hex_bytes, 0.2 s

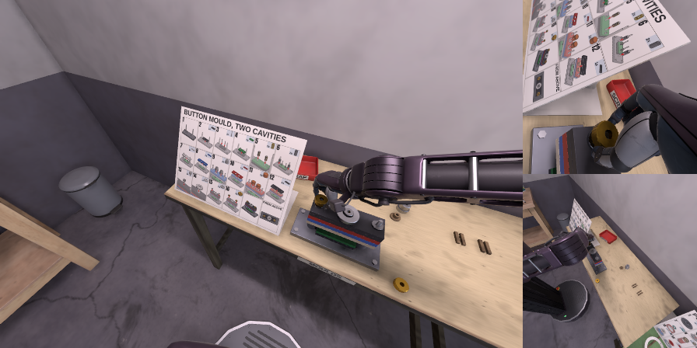R 156 409 298, 0 100 0, -38 0 92, 15, tips 12 21 104, 12 59 105, 6 37 53, -9 36 47, -19 35 43. Base. Camera 561, 0 72 69, 100 0 0

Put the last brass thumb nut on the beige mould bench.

7F47FB7FF8057FE5BCFFF800800800800800800800800800800800800800800800800800800
